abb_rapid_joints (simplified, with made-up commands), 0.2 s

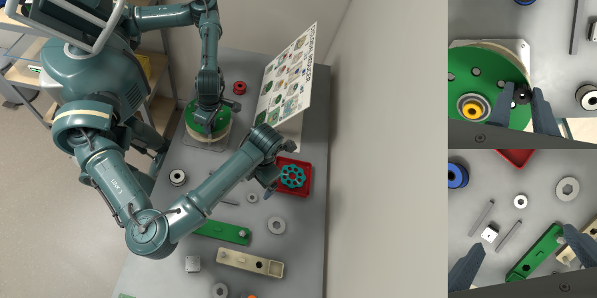R joints 101 60 -89 98 -83 100 6, 462 -319 181, 0 0 -100, 54 -84 0, 106. L joints 99 0 -92 95 99 -87 -117, 350 -93 129, 0 0 -100, -53 -85 0, 24. Torso joints 374. Base. Camera 330 -622 883, 7 50 -86, 100 -8 3
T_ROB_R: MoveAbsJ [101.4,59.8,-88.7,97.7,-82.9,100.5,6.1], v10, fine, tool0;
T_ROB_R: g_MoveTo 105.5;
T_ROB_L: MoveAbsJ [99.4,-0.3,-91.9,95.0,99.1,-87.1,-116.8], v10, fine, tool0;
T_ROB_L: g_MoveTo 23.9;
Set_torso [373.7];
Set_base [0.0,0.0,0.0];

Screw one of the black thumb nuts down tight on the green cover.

T_ROB_R: MoveAbsJ [101.3,59.8,-88.7,97.7,-82.9,100.4,6.1], v10, fine, tool0;
T_ROB_L: MoveAbsJ [98.1,-0.5,-90.9,95.1,97.8,-88.4,-143.3], v30, fine, tool0;
T_ROB_L: g_MoveTo 17.9;
Set_base [-0.1,-0.1,0.0];
